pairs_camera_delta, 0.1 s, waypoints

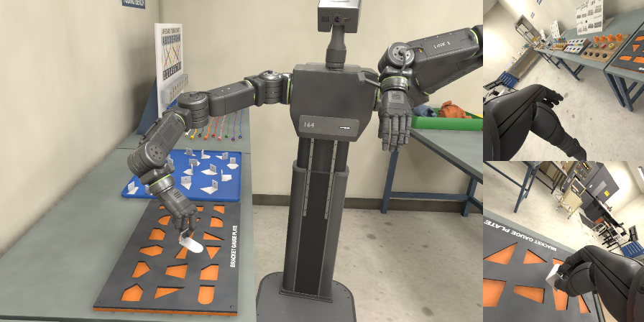R -140 175 900, -3 94 35, 89 19 -42, 0, tips 13 33 104, 20 45 105, 6 43 105, -9 36 47, -18 35 42. L 340 -49 869, -4 93 35, 20 -34 92, 81, tips 13 10 103, 18 -89 104, 3 -90 105, -11 -90 102, -24 -88 86. Base. Camera 571, 4 -94 -35

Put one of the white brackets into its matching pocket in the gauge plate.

R: position x=+1 y=-1 z=+0 rotation rx=+0.0 ry=-0.3 rz=+0.2 thumb thumb_x=+1 thumb_y=+11 thumb_z=-4 index index_x=-1 index_y=-5 index_z=-2 middle middle_x=-1 middle_y=-6 middle_z=-3 ring ring_x=+0 ring_y=+0 ring_z=+0 little little_x=+1 little_y=-1 little_z=+1 | L: position x=+1 y=+0 z=+0 rotation rx=-0.1 ry=+0.0 rz=+0.0 | base forward=+2 left=-3 turn_left=+1.4
